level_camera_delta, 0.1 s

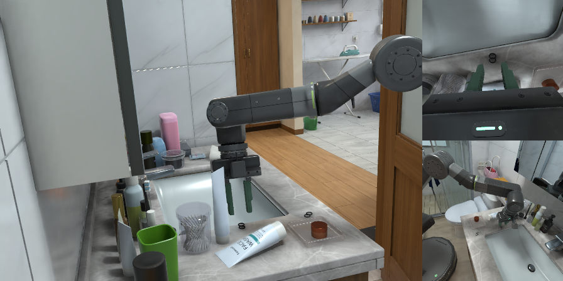R 38 394 849, 4 97 -26, 99 0 14, 32. Camera 440, -2 26 97, 100 8 0

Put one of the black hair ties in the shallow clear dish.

R500505500500500500500
